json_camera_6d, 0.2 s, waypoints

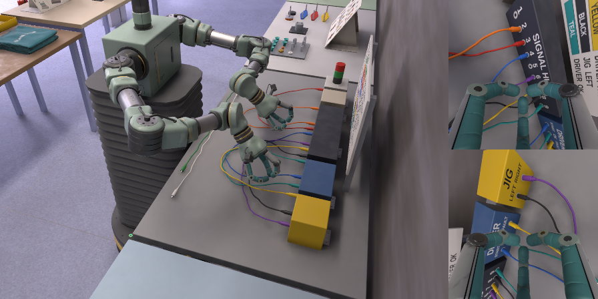R 148 89 1169, 54 82 20, -63 24 74, 13, tips 0 -14 133, 12 7 133, -12 8 132. L 236 -98 1396, 73 57 39, 68 -57 -46, 13, tips 0 14 132, 13 -8 133, -12 -8 133. Base. Camera 896, 1 -78 -62
{"right": {"position": [0.148, 0.089, 1.169], "rotation": [-0.554, 0.524, -0.647, -0.632, 0.240, 0.736], "gripper": 0.013, "thumb": [0.000, -0.014, 0.133], "index": [0.012, 0.007, 0.133], "middle": [-0.012, 0.008, 0.132]}, "left": {"position": [0.236, -0.098, 1.396], "rotation": [0.040, -0.596, 0.802, 0.685, -0.568, -0.457], "gripper": 0.013, "thumb": [0.000, 0.014, 0.132], "index": [0.013, -0.008, 0.133], "middle": [-0.012, -0.008, 0.133]}, "base": [0.000, 0.000, 0.000]}

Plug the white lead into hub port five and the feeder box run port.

{"right": {"position": [0.110, 0.076, 1.167], "rotation": [-0.709, 0.445, -0.547, -0.540, 0.156, 0.827], "gripper": 0.013, "thumb": [0.000, -0.015, 0.132], "index": [0.012, 0.008, 0.133], "middle": [-0.013, 0.008, 0.132]}, "left": {"position": [0.211, -0.135, 1.426], "rotation": [-0.152, -0.586, 0.796, 0.692, -0.638, -0.338], "gripper": 0.013, "thumb": [0.000, 0.014, 0.132], "index": [0.013, -0.007, 0.132], "middle": [-0.012, -0.007, 0.133]}, "base": [0.000, 0.000, 0.000]}
